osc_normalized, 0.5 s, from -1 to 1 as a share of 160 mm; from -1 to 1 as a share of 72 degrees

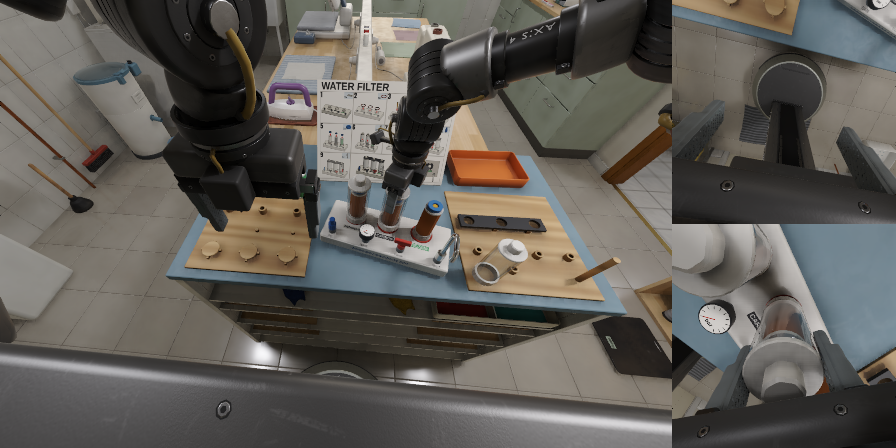R 533 -106 1024, 0 0 -100, 87 -49 0, 56. L 297 109 1220, 0 0 -100, 0 -100 0, 110. Camera 124 5 1463, 59 5 -80, 9 -100 0

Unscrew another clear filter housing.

[0.003, 0.003, 0.003, 0.000, -0.001, 0.762, 0.16, 0.000, 0.000, 0.000, 0.000, 0.000, 0.000, -1.00]
